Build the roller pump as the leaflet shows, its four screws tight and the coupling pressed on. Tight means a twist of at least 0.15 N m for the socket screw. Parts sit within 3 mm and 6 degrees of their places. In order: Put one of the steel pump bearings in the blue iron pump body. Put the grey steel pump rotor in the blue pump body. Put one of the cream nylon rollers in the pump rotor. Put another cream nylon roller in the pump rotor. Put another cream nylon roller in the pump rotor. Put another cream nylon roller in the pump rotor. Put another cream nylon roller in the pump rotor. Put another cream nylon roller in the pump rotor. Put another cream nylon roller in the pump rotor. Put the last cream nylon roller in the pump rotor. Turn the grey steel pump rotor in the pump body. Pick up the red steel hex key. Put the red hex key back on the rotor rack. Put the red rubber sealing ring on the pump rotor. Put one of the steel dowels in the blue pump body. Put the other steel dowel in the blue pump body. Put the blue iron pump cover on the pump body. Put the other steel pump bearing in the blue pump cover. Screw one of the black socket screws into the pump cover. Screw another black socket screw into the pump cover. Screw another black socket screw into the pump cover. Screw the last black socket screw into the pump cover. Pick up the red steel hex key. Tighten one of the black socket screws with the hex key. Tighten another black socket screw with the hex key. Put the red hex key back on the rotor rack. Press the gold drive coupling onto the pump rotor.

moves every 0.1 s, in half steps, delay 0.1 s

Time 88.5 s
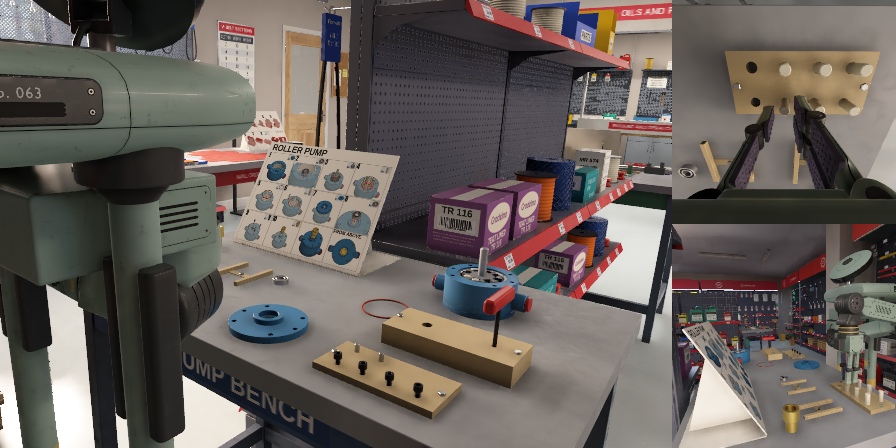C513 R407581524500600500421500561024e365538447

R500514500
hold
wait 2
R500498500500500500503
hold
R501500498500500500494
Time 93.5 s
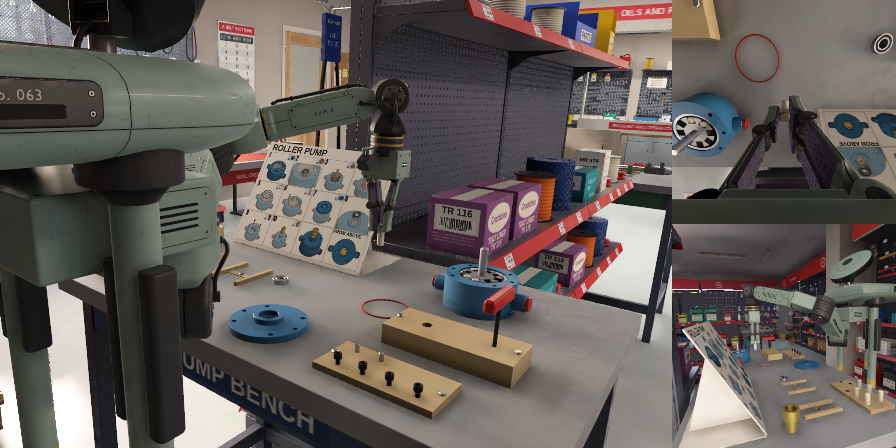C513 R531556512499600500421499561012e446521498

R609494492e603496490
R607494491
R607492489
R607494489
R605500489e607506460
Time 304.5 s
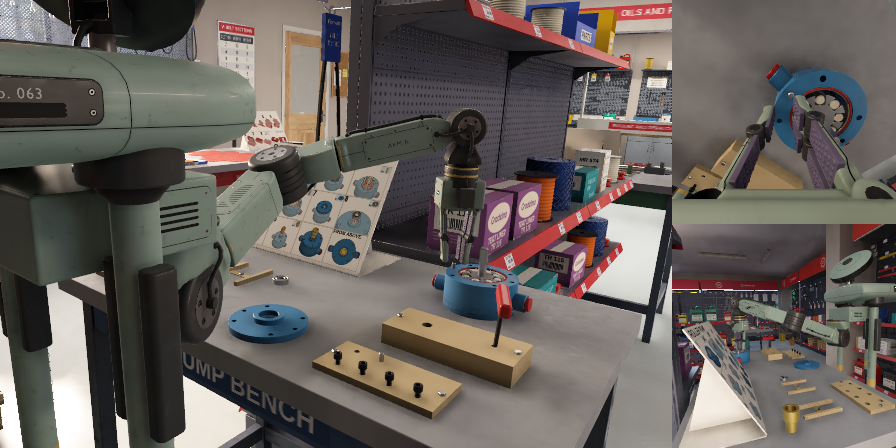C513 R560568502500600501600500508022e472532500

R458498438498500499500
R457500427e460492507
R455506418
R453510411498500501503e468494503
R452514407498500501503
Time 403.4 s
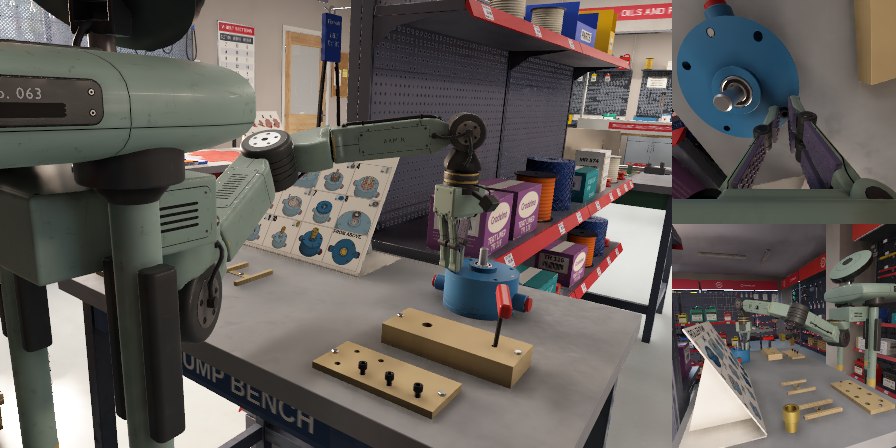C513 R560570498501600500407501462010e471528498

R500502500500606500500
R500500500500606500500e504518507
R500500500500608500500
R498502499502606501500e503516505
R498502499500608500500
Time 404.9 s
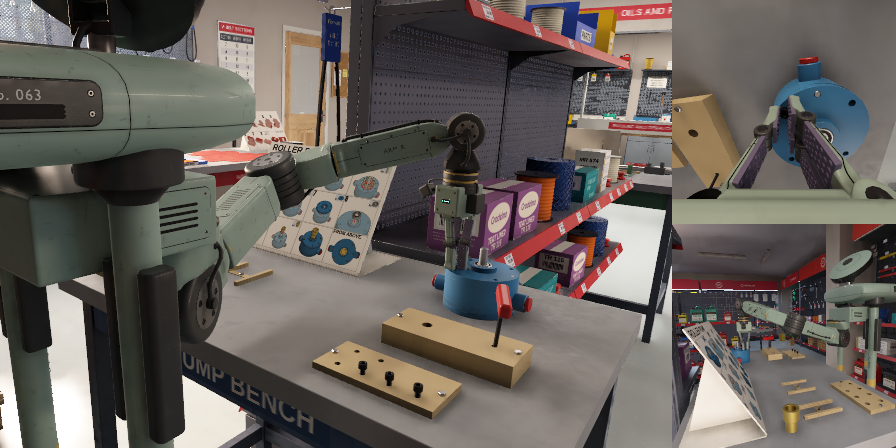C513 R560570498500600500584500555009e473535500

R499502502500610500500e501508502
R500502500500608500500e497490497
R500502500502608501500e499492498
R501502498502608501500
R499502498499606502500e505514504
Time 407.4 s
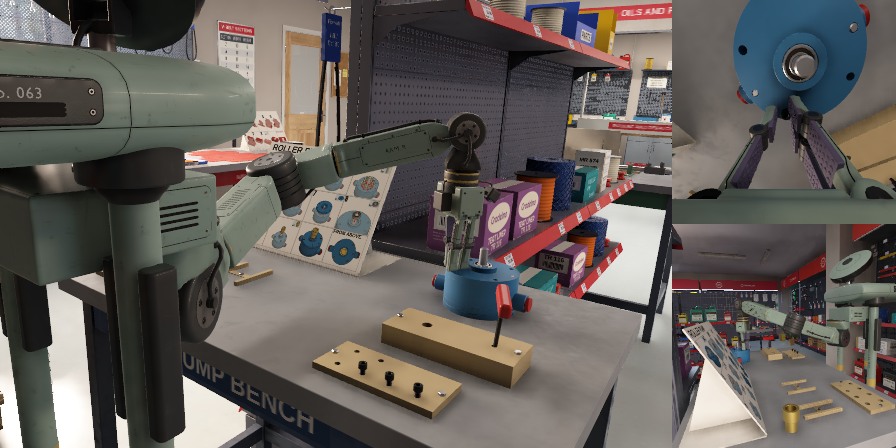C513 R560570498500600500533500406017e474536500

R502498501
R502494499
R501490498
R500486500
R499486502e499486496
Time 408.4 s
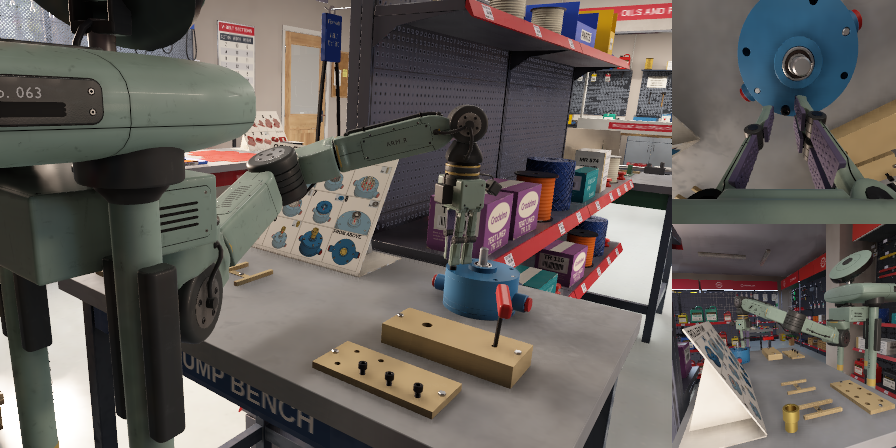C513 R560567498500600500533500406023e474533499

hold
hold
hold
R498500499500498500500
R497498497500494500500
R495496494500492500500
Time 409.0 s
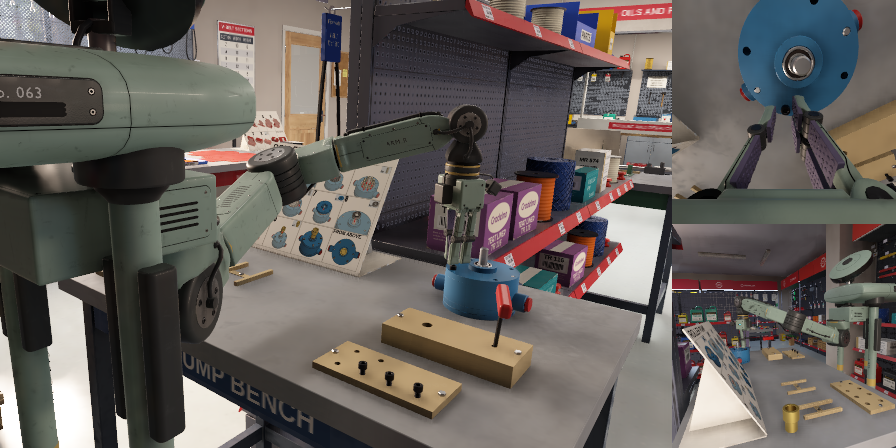C513 R560567498500600500535500406020e474533499

R495494490500488500504
R491492487500484500500
R488490484500480500500
R486488483500476500497
R485486481500470500500e484484497
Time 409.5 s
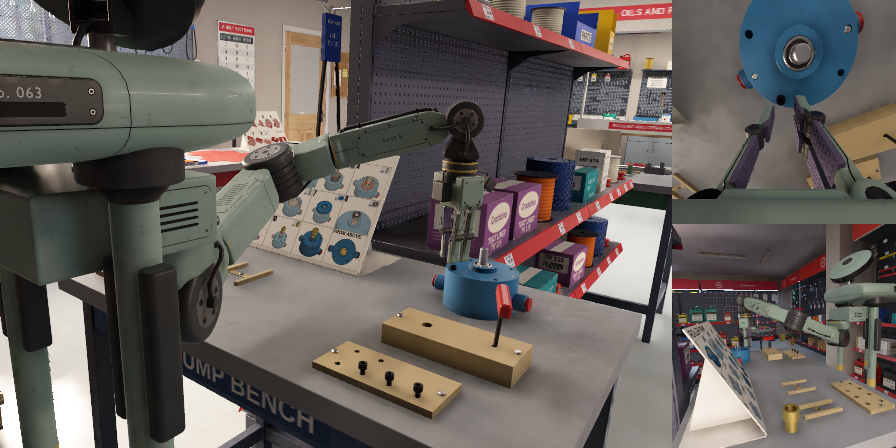C513 R558564494500600500550500413024e471532499

R481488478500466500500
R479488473500464500500
R477494471498464501500
R478500469498464501500e480484498
R479504465500464500500
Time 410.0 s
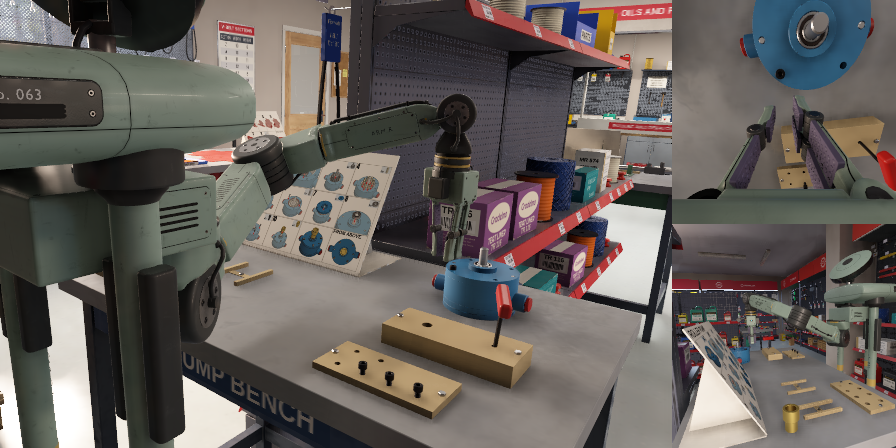C513 R552562487500600500575500434021e466528499

R477506464500464500505
R476508462498464499500
R476508462498464499500
R476508462499464502497e479480494
R476506462499464502500
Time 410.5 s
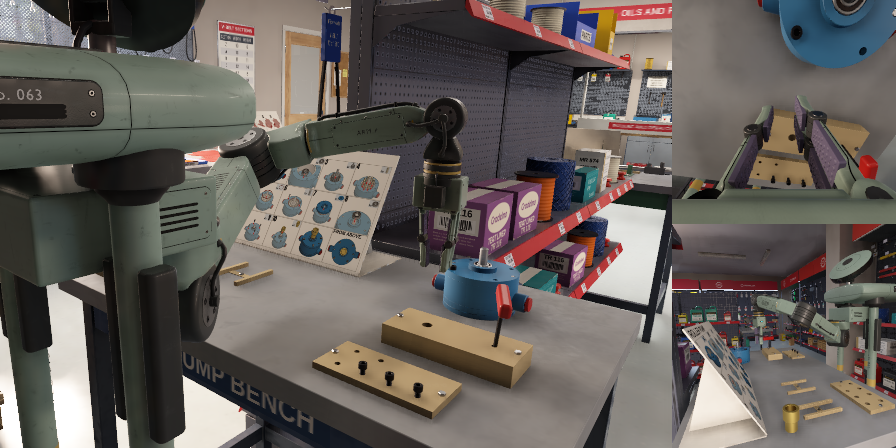C513 R546564477500600500593500462024e460524499

R478508462500464500500
R478508462498464499500e485498502
R476508462498464499500
R475508464499464502500e493508504
R475508464499464502500e496514507
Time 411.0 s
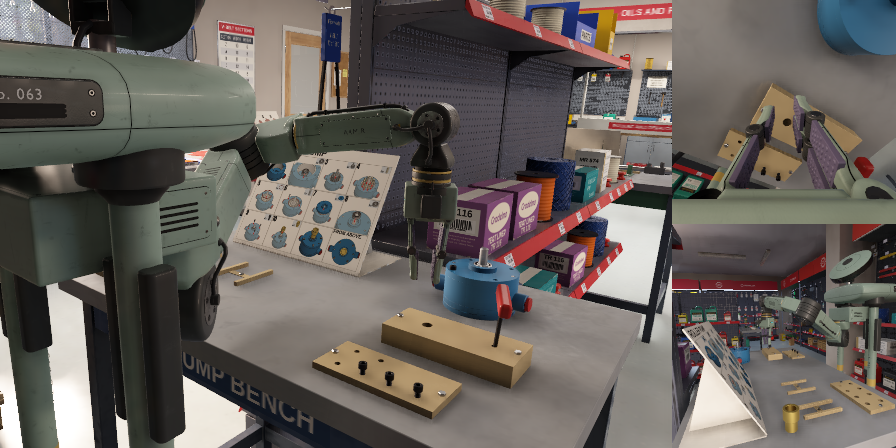C513 R540566467500600501600500495023e456522498

R475508464498464499500
R475508464500466500500e493506504
R476506462500464500500e500514506
R478508462498464501500
R476508462498464501500
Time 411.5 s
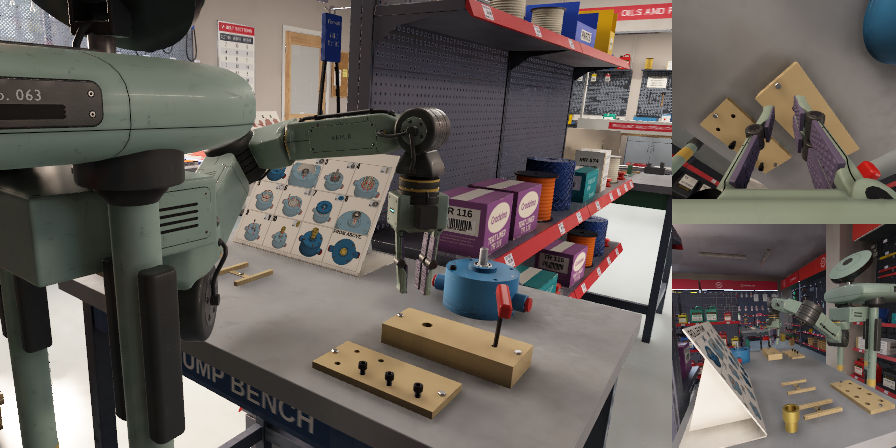C513 R533569457500600500596500528023e455524500

R477506464500464500500e496496499
R477506464500464500500e501508504
R477510464498464499500
R476510462498464501500e502502501
R474508459499464502500e508508502
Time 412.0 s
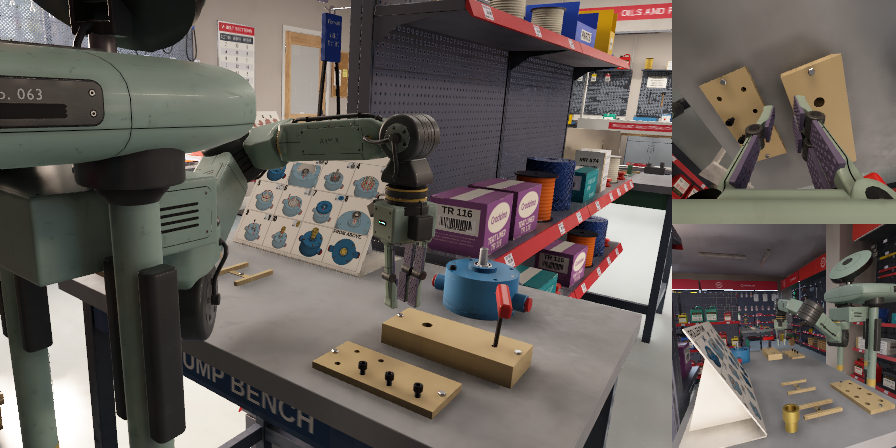C513 R527571448501600500582499558023e454524499

R474508459500464500505
R476508462500464500500e506500500
R478506462500464500500e513506504
R480508463498464501496
R480508463498464501500e509496496
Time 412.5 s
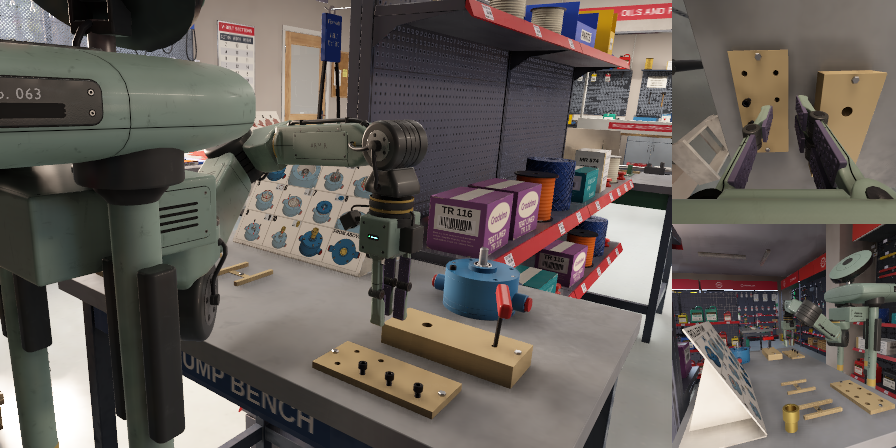C513 R521573437501600500558499582027e456524499

R477510464500464500500e516508503
R477516466500464500500e519518506
R479522473498466499500e515518506
R480526475498470499500e509512505
R481530480499474502500e513516504
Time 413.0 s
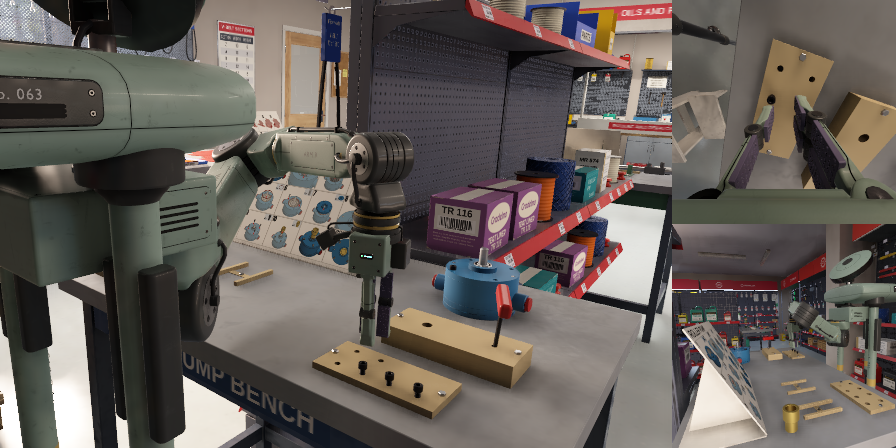C513 R515577429501600500530500596025e459526500

R486532485499480502500e519528507
R492532491500488500500
R497530495
R501522498
R502514499
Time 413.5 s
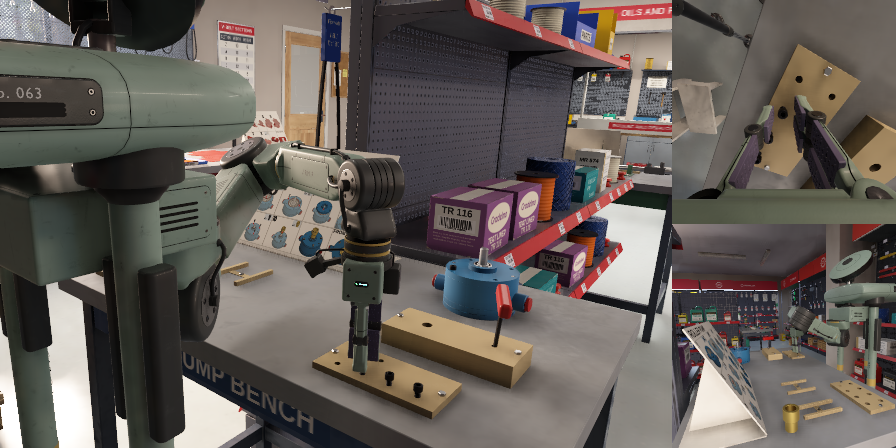C513 R513585427500600501520499598025e463531501

R500508500
hold
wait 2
R502498501
R502496499500500500494
R501496496
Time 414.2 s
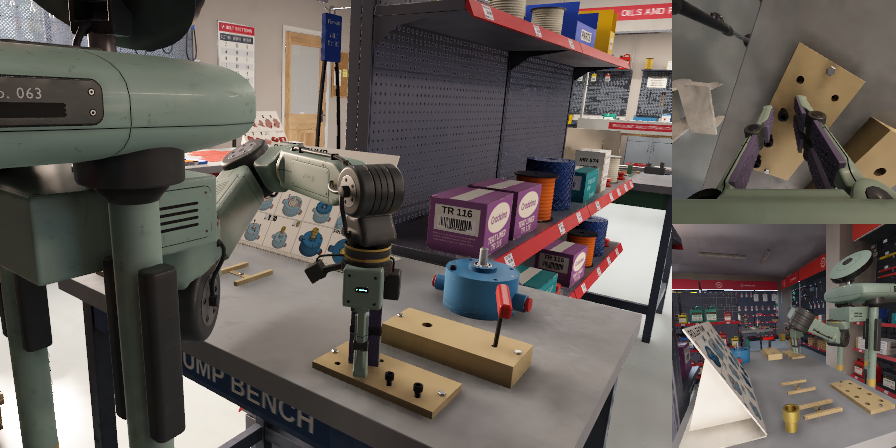C513 R513586427500600500520499598025e463531501

R501496498
hold
R500498500
R500500500500500500481
hold
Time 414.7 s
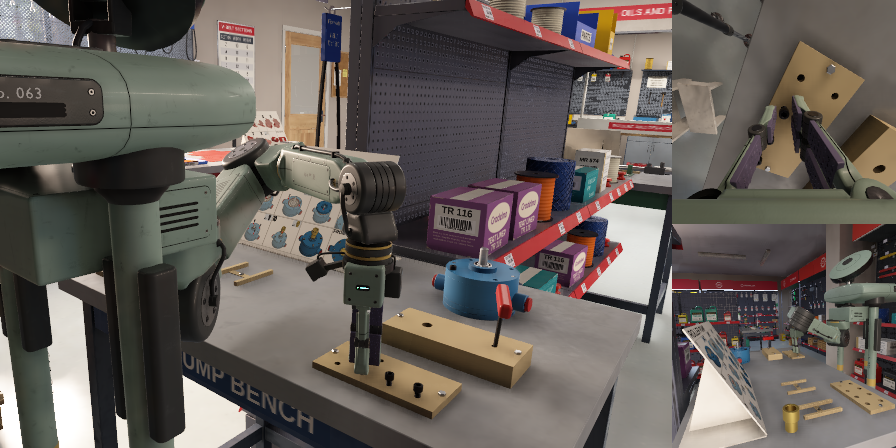C513 R513585426500600500520499598017e463531501

hold
hold
hold
hold
hold
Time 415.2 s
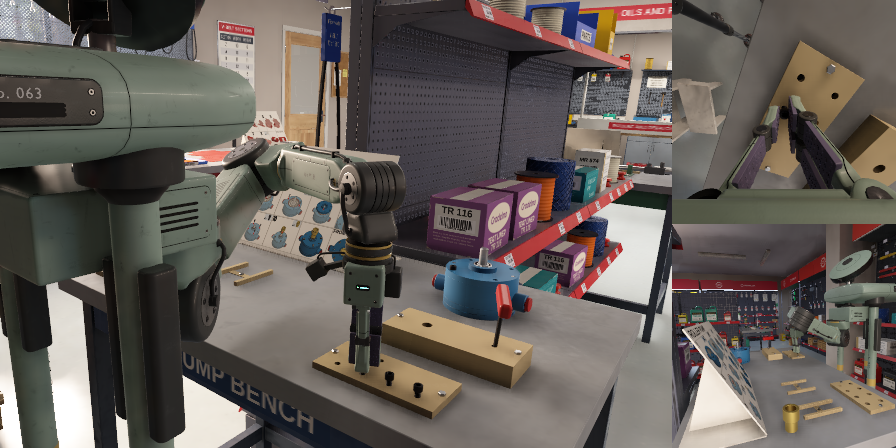C513 R513585426501600500520499598010e463531501

hold
R500496500
R501492498
R501486498
R500480500500498500500
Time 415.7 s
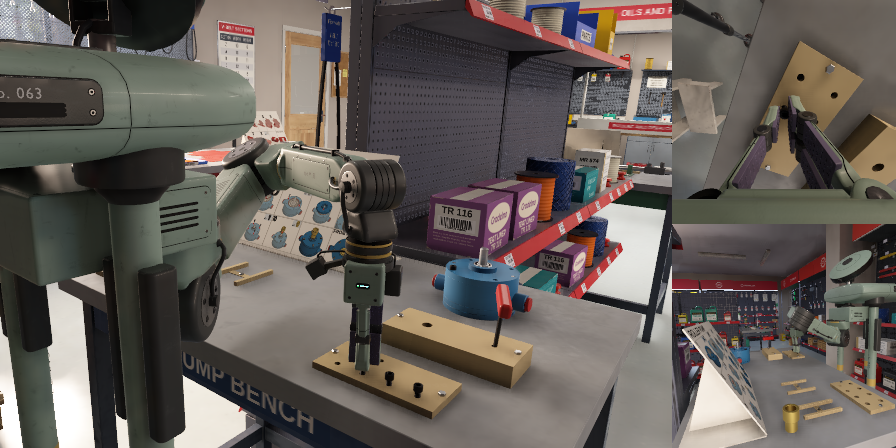C513 R513584426501600501520499598010e463530501

R503472505500494500500
R508468509500490500500
R512470516500484500500
R515470521500478500500
R518468524500474500500
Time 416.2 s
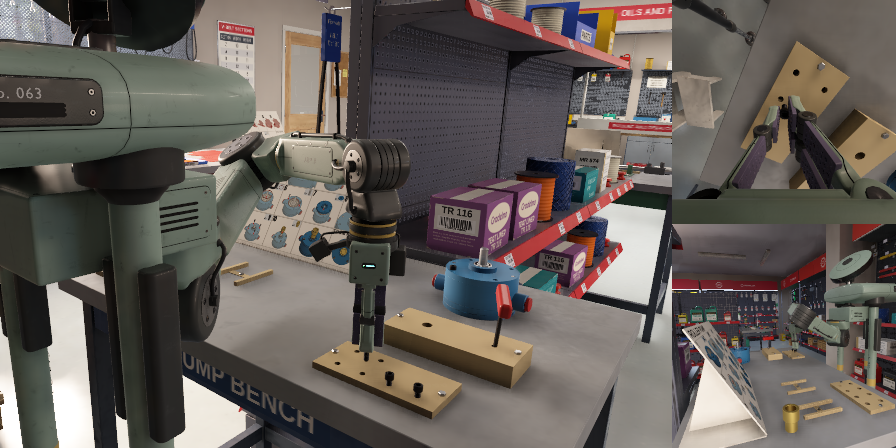C513 R515577429501600500510499599010e461527500

R521464527500470500500
R525468528500466500500
R529476529500466500500e499496498
R533484530500464500500e510510503
R535492531500462500500
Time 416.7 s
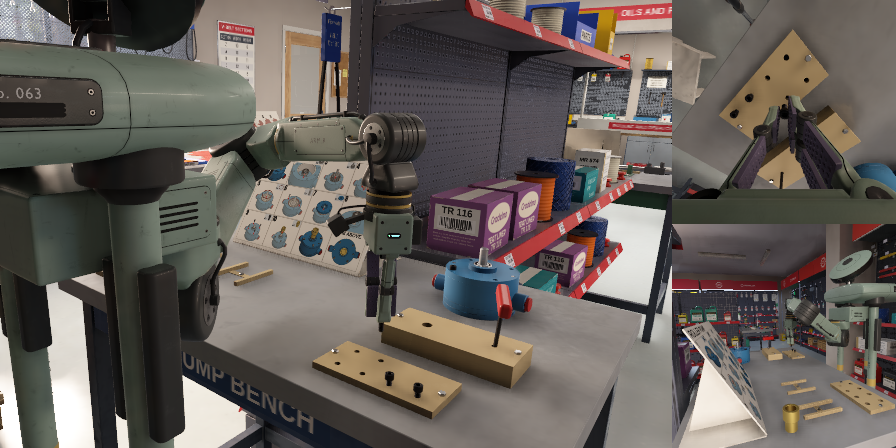C513 R521569436500600500481500598010e459525499

R535496531500462500500
R531494530501464498500
R531494530501462498500e503494497
R533494530502462499500e518512503
R535496529502462501500
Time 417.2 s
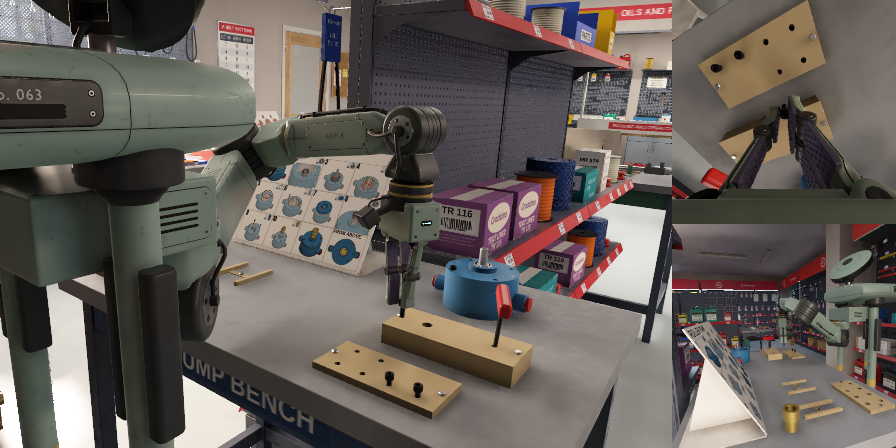C513 R530567444500600500448500586010e461524499

R535496529500462500500
R534494527501462498500
R532494526501464498500
R533494528500462500500e518510501
R531494530500462500500e522520504
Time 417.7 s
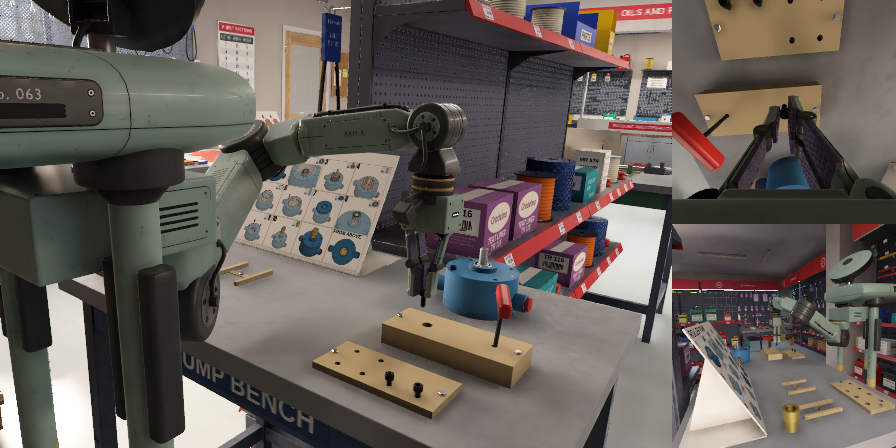C513 R539566452500600500422500563010e464523498

R533494530501462498500
R531492528502464499500
R531492530502462501500
R533494530500462500500
R533494530501462498500
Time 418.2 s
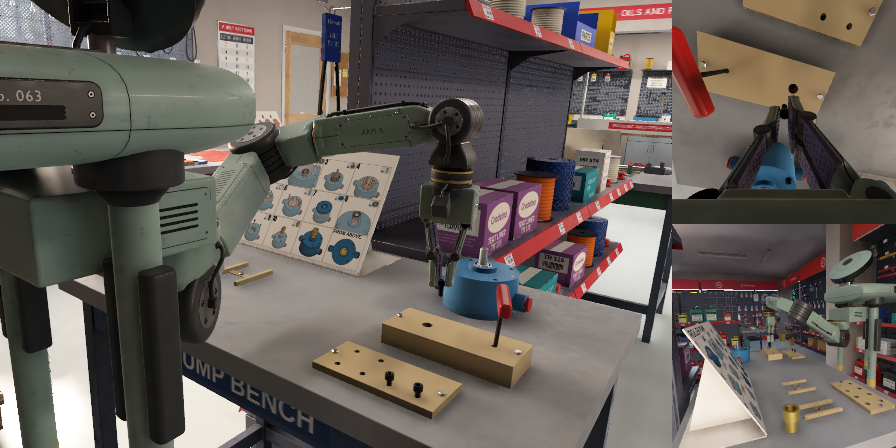C513 R547564460499600500405499532010e468522496

R531494528501462498500e523512500
R531494528501462498500
R533496530500462500500
R535494531500462500500
R536494527501464498500
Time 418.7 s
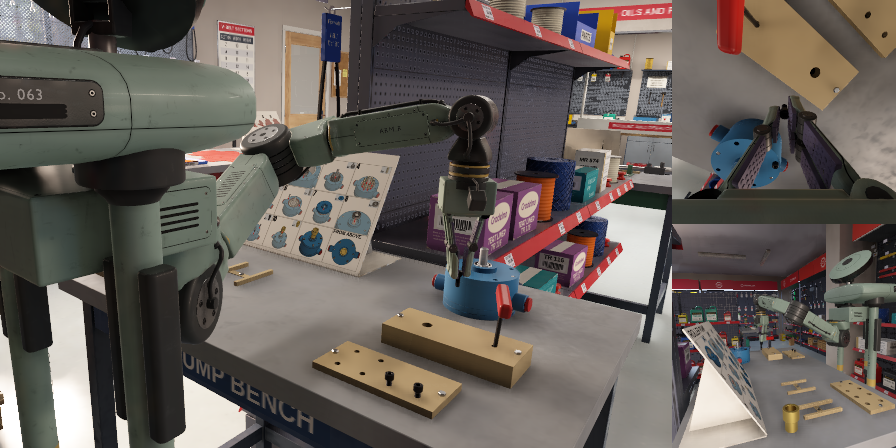C513 R556562468500600500400500497010e474523495

R535494529502464499500
R535494531500462500500
R533494530500462500500
R531494530501462498500
R531494528502462499500
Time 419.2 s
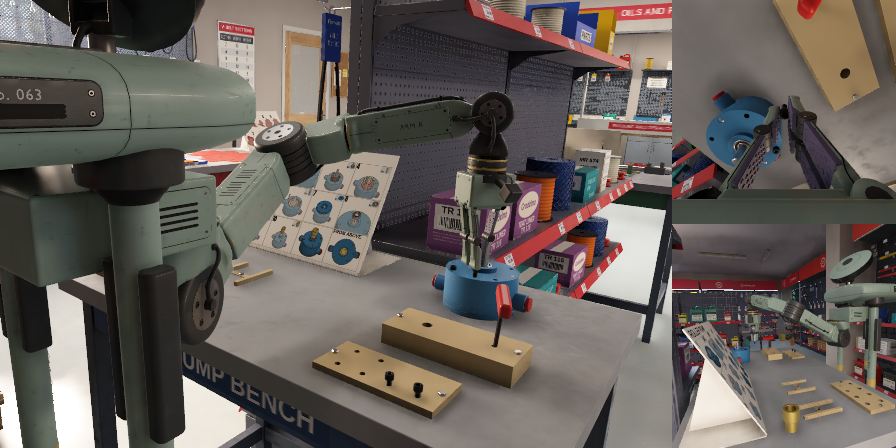C513 R565561475500600500407499463010e480522492

R533494528502464499500
R533494528500464500500e526492483
R533492530500462500500
R531492528501462498500
R533494528502462499500
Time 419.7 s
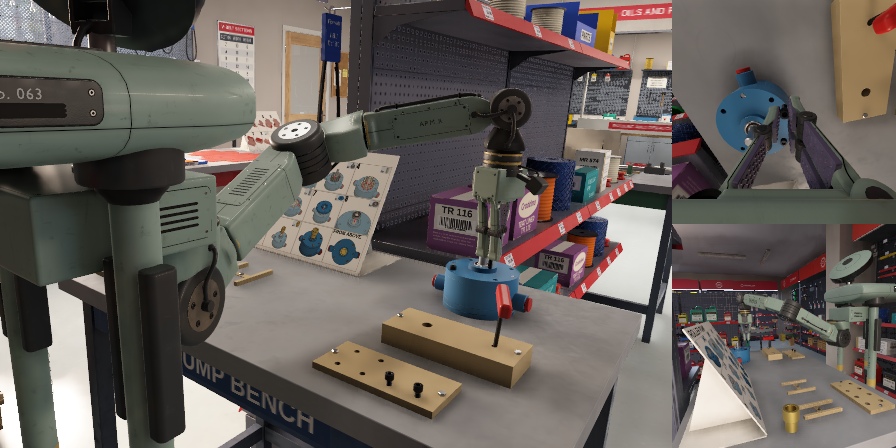C513 R574559483499600500426499433010e488521487

R536496535502464499500
R536500540500466500500
R537502546500466500500
R536502548502470499500
R534502547502472499500
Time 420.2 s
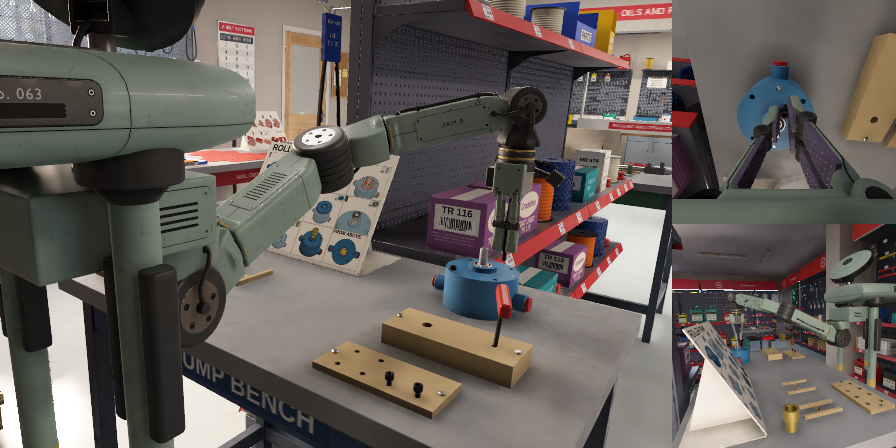C513 R584558493499600500452499412010e500524481

R528504539501476498500
R520516531501484498500
R513526518502490499500
R506528508
R501526502e494504507
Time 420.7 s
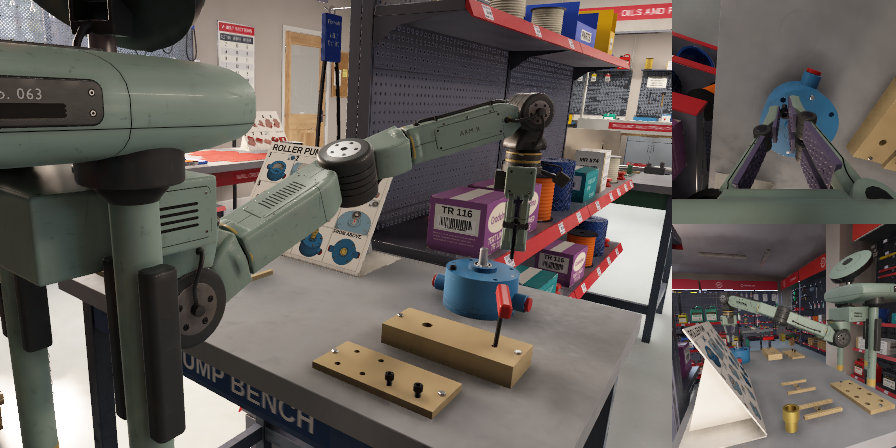C513 R589562501500600500467500406010e506528477

R500516500
R500508500
R500504500
hold
hold
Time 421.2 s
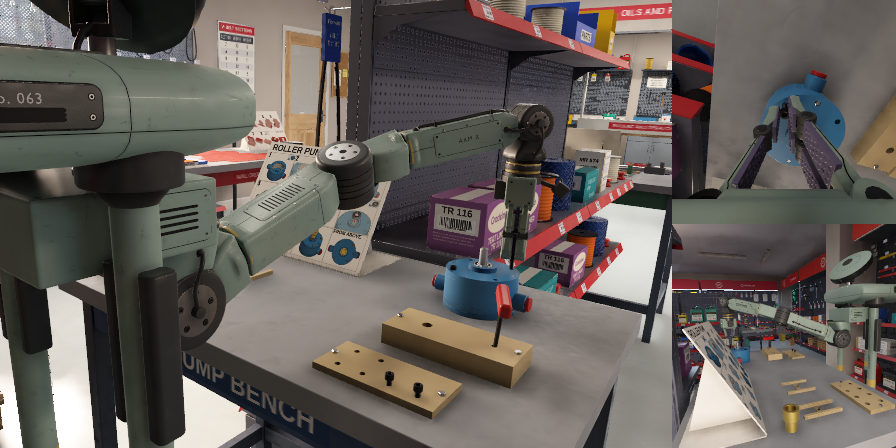C513 R589566501500600501467501406010e505528478

hold
R501502498
hold
R502504499
R502506501
R500506500
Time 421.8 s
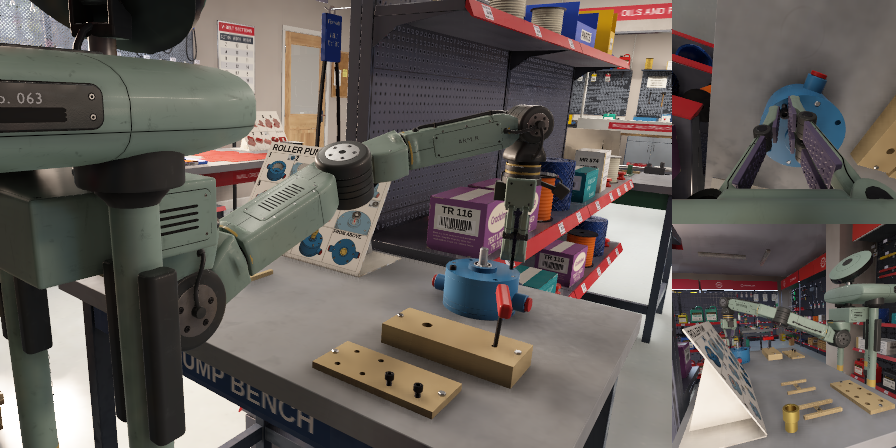C513 R590566501500600500467501406010e505529478

R498504499
hold
R500500500
hold
hold
R500504500
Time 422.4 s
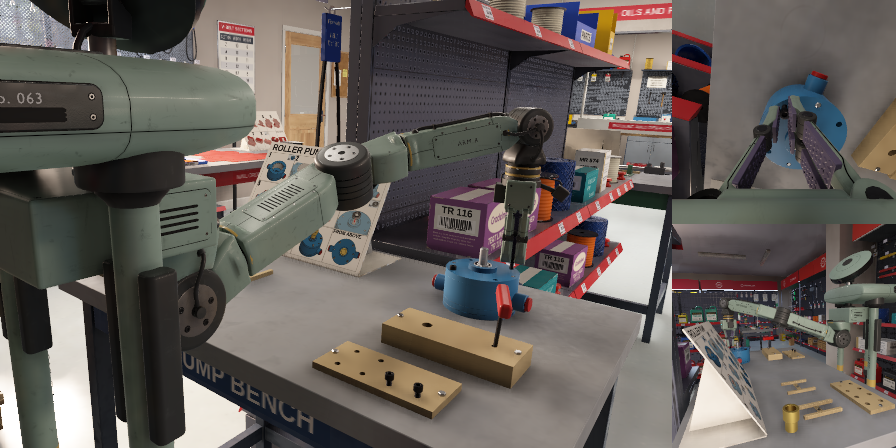C513 R590567501500600500467501406010e505529479

R500508500
R500510500
R498508499
R499508498
R501508498
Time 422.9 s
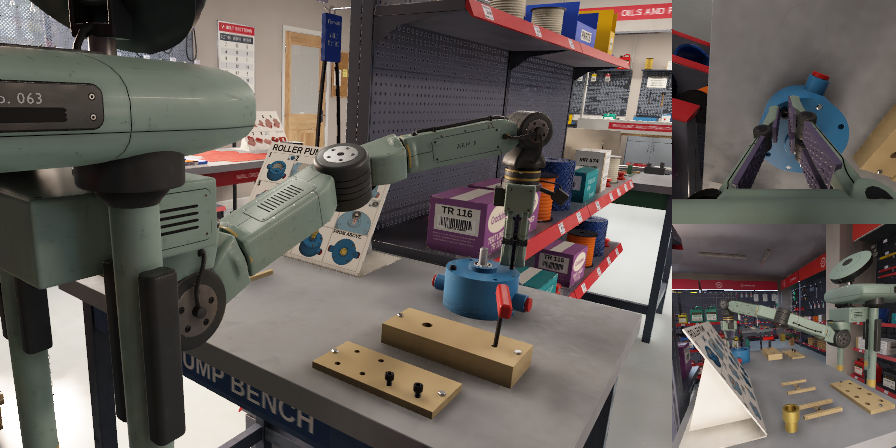C513 R589569501500600501467501406010e504530480

hold
hold
R499504498499516502500
R501504498499534502500
R501504498499554502500
